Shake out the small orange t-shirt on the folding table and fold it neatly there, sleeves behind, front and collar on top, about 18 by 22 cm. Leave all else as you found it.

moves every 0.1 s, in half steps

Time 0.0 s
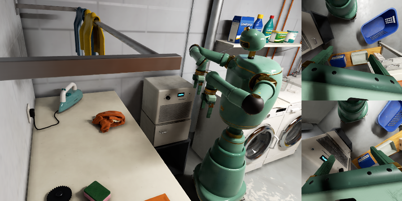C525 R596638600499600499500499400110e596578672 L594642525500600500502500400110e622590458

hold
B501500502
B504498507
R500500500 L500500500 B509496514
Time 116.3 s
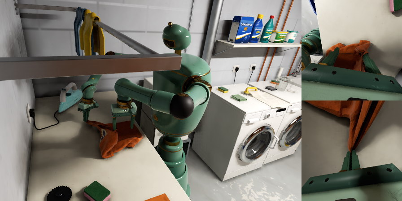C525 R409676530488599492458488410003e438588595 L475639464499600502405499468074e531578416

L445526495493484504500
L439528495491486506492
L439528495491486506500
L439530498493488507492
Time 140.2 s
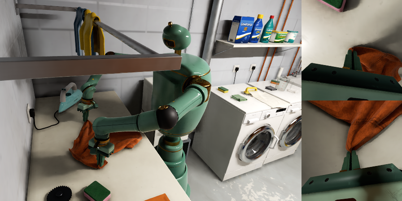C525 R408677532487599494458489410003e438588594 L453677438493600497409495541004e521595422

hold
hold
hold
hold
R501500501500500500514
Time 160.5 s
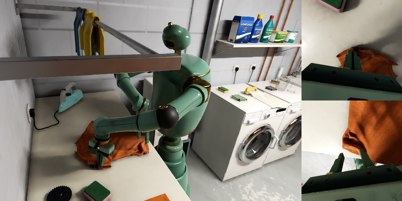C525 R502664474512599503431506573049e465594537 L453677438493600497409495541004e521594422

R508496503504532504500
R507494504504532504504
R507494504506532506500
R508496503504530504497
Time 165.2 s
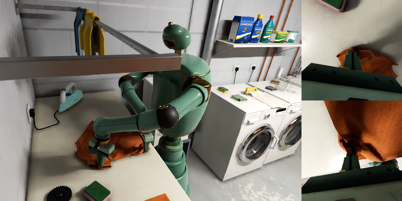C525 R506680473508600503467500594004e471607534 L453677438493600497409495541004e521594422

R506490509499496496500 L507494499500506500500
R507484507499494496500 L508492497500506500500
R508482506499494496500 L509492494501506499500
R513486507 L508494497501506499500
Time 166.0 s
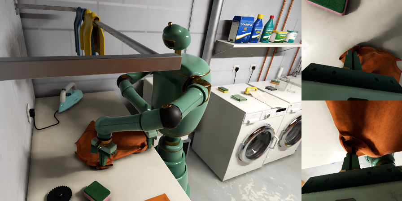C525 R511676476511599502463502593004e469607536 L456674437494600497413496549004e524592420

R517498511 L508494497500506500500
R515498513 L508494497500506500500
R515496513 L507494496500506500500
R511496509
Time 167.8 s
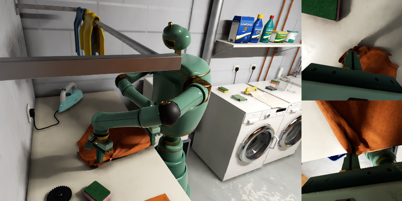C525 R515673480513599498464507593004e465607539 L453669436494600498419496558004e522589421

R501494504497500497500 L487488501
R500494503 L493492501499502501500
hold
hold
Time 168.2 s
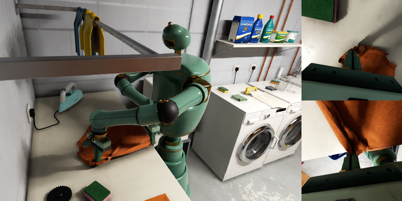C525 R515672480515599496464509593004e464607540 L451667436494600497420497560004e520588422

hold
hold
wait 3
L501496501
R499496501497500500500 L506482506499506499500
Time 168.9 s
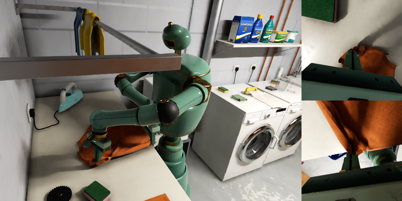C525 R515672480515599496464509593004e464607540 L451667436494600497420497560004e520588422

R494492503494500500500 L513468510497510497500
R493488504493498499500 L517466517494512497500
R494488506492498497500 L514470523493514496500
R494490506490500496500 L510474524492516494500
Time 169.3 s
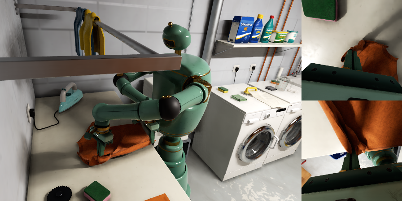C525 R514670481516598491464514592004e461607542 L454660440495600494426501567004e521583422

R494492508492500494500 L507476524492518494500
R496494510492498494500 L503478525492518494500
R496496510490498496500 L497480528492520491500
R494496511489500497500 L493482535490520490500
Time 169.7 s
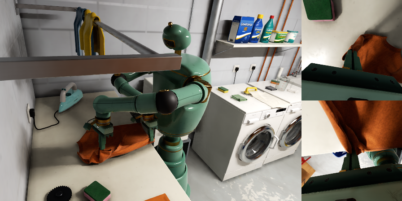C525 R513669482519597486464521591004e457609548 L455656444498599488434508575004e518579425

R491494514489500494500 L487482541489522491500
R491494514489498494500 L484484544489522491500
R493496516487498496500 L484490544487522490500
R494498514487500496500 L486494542487522490500
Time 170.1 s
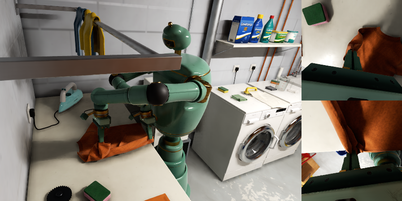C525 R511668485523595477464530588004e453611555 L452653453503598480449518584004e509575434

R494500514489500494500 L484496541489522489500
R496500516487500493500 L484500541489520489500
R496502516486498494500 L484506541490518490500
R494504514487498496500 L486512542490518490500
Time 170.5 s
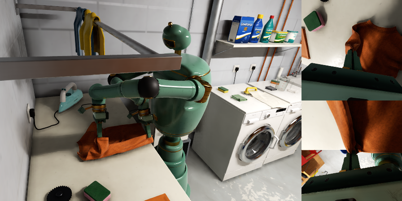C525 R510668488527591468466540585004e450615563 L448653461507595471464530589004e501574445

R493504513489500494500 L487514541489518489500
R493502513489500494500 L486514537490518490500
R496504513489500497500 L487516535492516489500
R496506513489500497500 L489520534492516489500
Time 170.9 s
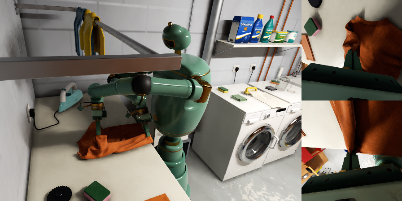C525 R508669491530586460467549580004e448619571 L444656471511592462481539590004e495577458

R497506511490500496500 L486522534493516490500
R496508510492500494500 L486526534492514491500
R496510510492500494500 L487532532492512491500
R496510510490502496500 L489534531493512490500e487550549
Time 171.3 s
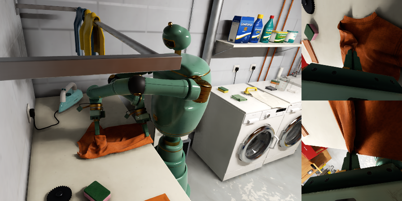C525 R507671493533583455468555577004e448623578 L442661477514589456492545589004e490584470

R497510508492502497500 L490534527494510491500e491552542
R500506506496500499500 L494522514496506496500e496532527
L499506504
hold
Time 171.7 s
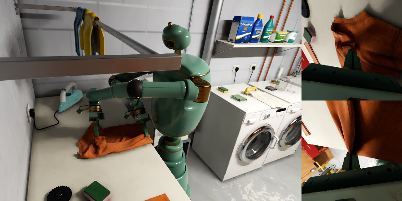C525 R507673495534580451470559575004e448626582 L440667481516586452500549587004e489591476

hold
R500500500
L499500501
R500504503499500499500 L497510506499498501500
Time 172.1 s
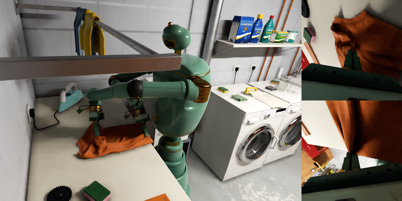C525 R507673495534580451470559575004e448625582 L440667481516586452500548587004e489591476

R499506504497500497500 L496518513496496501500e498534521
R499508504494500497500 L493518516494496500500e500540531
R500506506 L493516513494496500500e501534535
R500506506496500499500 L494514511493496501500e503530537
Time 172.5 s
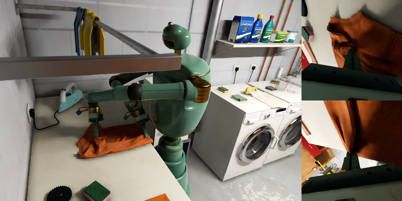C525 R506674496536578449471561573004e448627585 L438670484517585450497551586004e489598483

R501508504 L494514511493496501500e504532538
R500508503496500499500 L493514513494496503500e505538537
R500508503 L496514510494496503500e505542534
R500508503496500499500 L501510504494498500500e510536524
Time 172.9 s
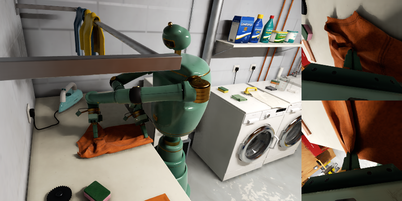C525 R506676497536576447471564572004e449629588 L437674486518583447493555583004e490606490

R500510503 L503506500497498500500e507528513
R500506503499500499500 Le503514506
L501502499
hold
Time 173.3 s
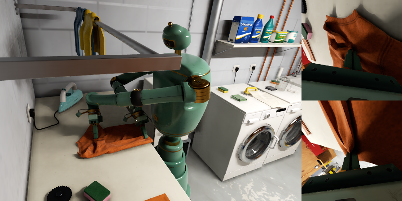C525 R506678497537575446472565571004e450630589 L437675486519582446492556583004e491610492

R501498499
L500498500
R500498500500500500515 L500498500500500500515
R500498500500500500506 L500498500500498503506
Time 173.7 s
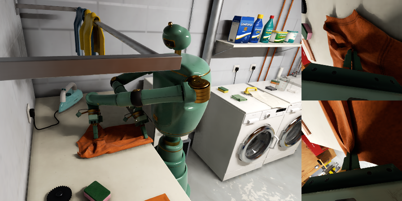C525 R506677497537575446472565571004e449630589 L437675486519582446492556583005e491610492

R500498500500502500508 L500498500501498504503
R501498499 L500498500504498504500
R501496501500500500512 L500498500506500503524
R501496504 L501498501508500503500e494486472
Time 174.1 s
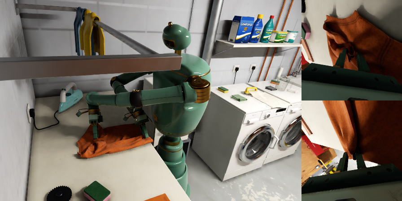C525 R506676497537575445472565571024e449630589 L437675486517584448490554584034e491609487

R501498507501500501509 L500498503508500503512
R499496507 L499498504508500503500
R496496510503500500504 L497498506508500503505
R494492511504500501500 L499494504510500504500
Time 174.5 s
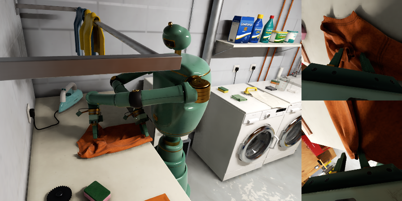C525 R505675498537576446472564571036e449629590 L436675487515587454489548587051e490607483

R496488513504500501503 L499490504510500504503
R494484514506500503500 L499484504511498506500
R491480517508500503500 L499478507510498507500
R490476521510498504500 L499472504511498509500
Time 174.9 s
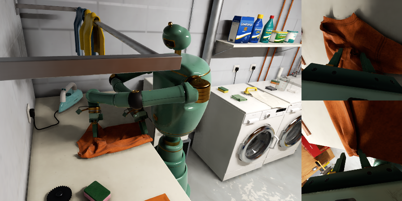C525 R504672502535579449471561574039e447625591 L436671488511591461486541590054e490604475

R490476524510498504503 L499470501513496507500
R489474525511500506500 L503468500513496507500
R487470527513500507500 L506468503513496507500
R484468527513500507500 L508464503514496506500
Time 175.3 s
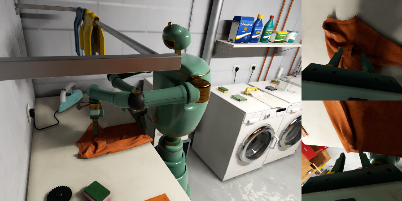C525 R501666507532584456468553579042e443618591 L436665489506595470482531593054e491601466

R481466530516500507503 L511462503514496506500
R477464531517498509500 L516460501513496507500
R479466530516498510500 L517460500513496507500
R487478518510500507500 L511474500510496504500
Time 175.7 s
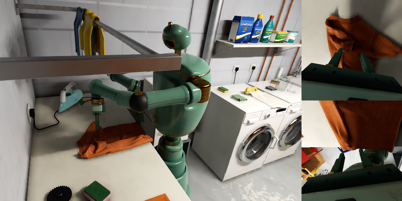C525 R497659513527590465465543583045e440608591 L439657489502598478478522595054e494598456

hold
hold
hold
hold
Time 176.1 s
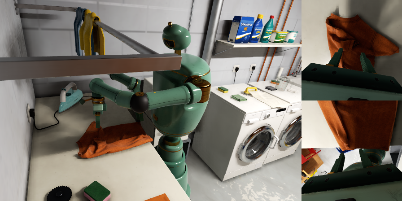C525 R496658514525591467464540584045e440606591 L439655489501598481476518595054e495597455

hold
R481496530507500501500e494478525 L511498494503500500500
R463492559511500503500 L524496490504498501503
R457490568511502506500 L531494489504498501500
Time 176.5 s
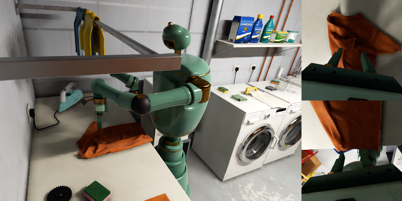C525 R492657520524593471464536586045e439603597 L442655488501599483476517596057e496598452

R457492565511504506500 L535494493506496500494
R454494559513504507500 L537496497
R450494555513504507500 L535498502504496499493
R450496549513506504500 L537498506506494500500
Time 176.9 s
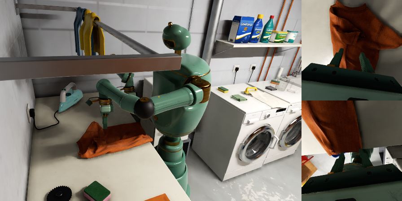C525 R480655535518596479466526590045e440597610 L450654488501599487473513595050e500599445

R452496545511508506500 L538498510506494500500
R449496542513508507500 L542498514504496499500
R443498539513508507500 L545498520506496497500
R438500536513508507500 L552500527506494497503
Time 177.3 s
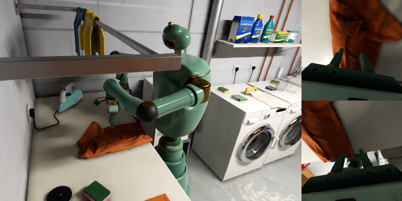C525 R468655543513598486471517594045e442593620 L460654491502600491469509595050e503601441

R432502534511510509500 L559500531506494497497
R428502524511510509500e504478513 L562498534506494497500
R429500514511512509500 L562498537506494497500
R436498501510512510500 L558500536506496497500
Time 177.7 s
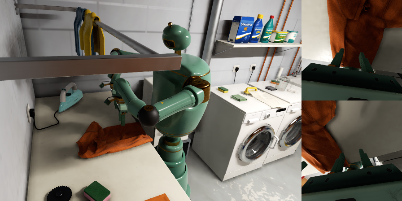C525 R453655548506600493478508597045e443589623 L473654499503600495465505594047e505604439

R443498491508510509500 L554500537503496497500
R448502481507510507500 L548504545503494497500
R446504474504512507500 L542508551506494497497
R446504471503512508500 L534508557506496497507
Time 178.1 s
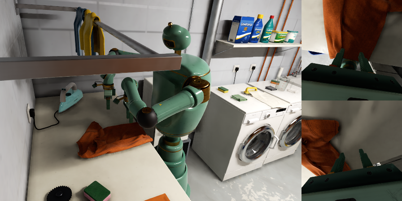C525 R441656543501600498486503599045e441588617 L483655509505600498462503592044e504609442

R446504471503510508500 L529510561e480514540
R451506473503510506500 L525512562501496499500e479510544
R456508476501510504500 L520512559504496499500
R463510477499510504500 L514514554
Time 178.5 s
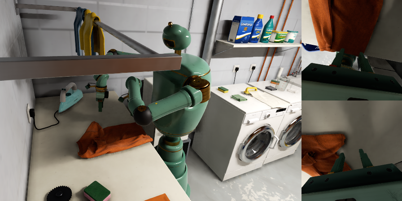C525 R430657538497600500493500600045e440588609 L487658522506600501459502591044e500612451

R470510479499508504500 L511514548503498500500
R476512479499506504500 L511516548503498500500
R479516479497506503500 L510518544504498499500e489506534
R483518477499506501500 L504520541
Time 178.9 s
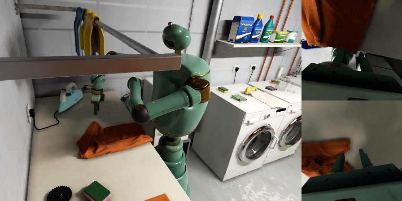C525 R425661533496600499499501600045e439590604 L489662532506600502458500591044e497615459

R487516479499506501500 L497520537
R493510487 L497514523
hold
hold
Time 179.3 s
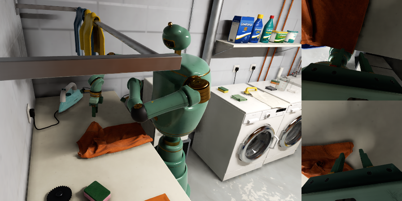C525 R424663531495600498500502600045e439592601 L488664537506600503458500591044e496616464

hold
R503522494501510499500 L501516504500498500500
R506544492500518497500 L499534510500498503500e501510507
R506550492500522497500 L497544511499498504500e499504510
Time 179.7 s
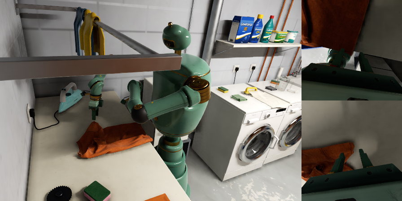C525 R424669529496600499509501600045e439595600 L488669538505600503457500590044e496618465

R504544493500520497500 L499540510499498504500e499502510
R504534496500512497500 L500532506e501504504
R501524499 L501522501e503508500
R500518500 L501518499
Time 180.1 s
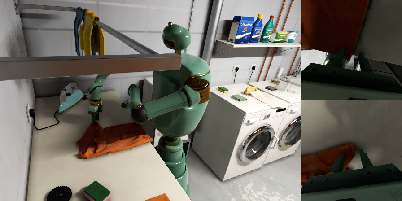C525 R425676529498600499517501599045e439600597 L488676539504600502457500590044e496619466

R501516501 L501518499
R501516501 L500518500
R501516501 L501516499
R500510500 L501510499
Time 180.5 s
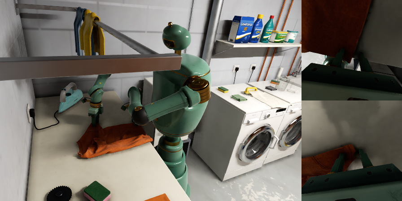C525 R425680529498600499517501599045e439602597 L488680538504600502457500590044e497621466

R501504499
hold
hold
R500502500500500500494 L501500499500500500494
R500502497500500500488 L503502497500500500488
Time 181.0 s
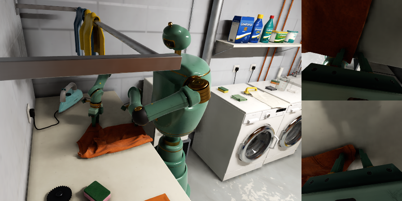C525 R425680529498600499517502599039e439603597 L488680538504600502457500590038e497621466

R499502496 L501502496
R499502496501500499494 L501500496500500500495
R499502496 L503500494
R500502497500500500495 L503502494501500501494
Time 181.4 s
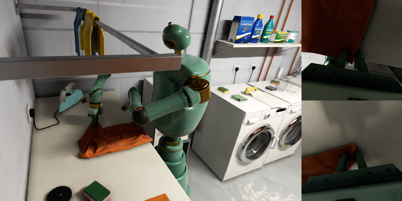C525 R424680528498600499517501599026e439603596 L489680537504600502457500590027e497621465

R500502497
R500502497501500501495 L503502497500500500495
R499502496 L503502497
R499502496501500499494 L501502496500502500495
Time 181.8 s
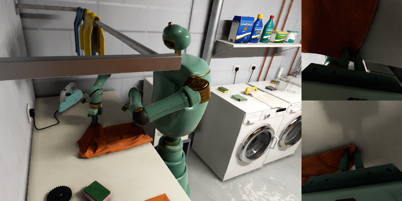C525 R424680527497600499517501599016e439603595 L489680537503600502457500590016e498621464

L501502496
R500504497500500500497 L501502496500500500497
R500504494 L504502496
L503502497500500500495
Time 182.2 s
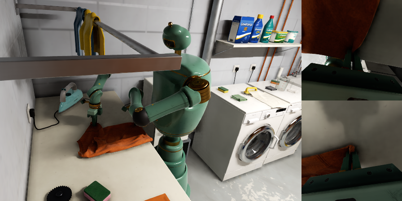C525 R424680526498600499517501599006e439603594 L489680536503600502457499590006e498621463

R499504496 L501502496
L501504496
R500504497
hold
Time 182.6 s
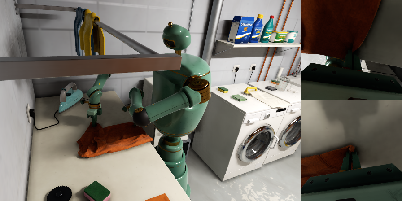C525 R424680525498600499517501599006e439603593 L490680535503600502457499590003e498621463

R500504500
hold
hold
R500490500500498500500 L501498499501500501500
R500478500501496501500 L501494499504500501500
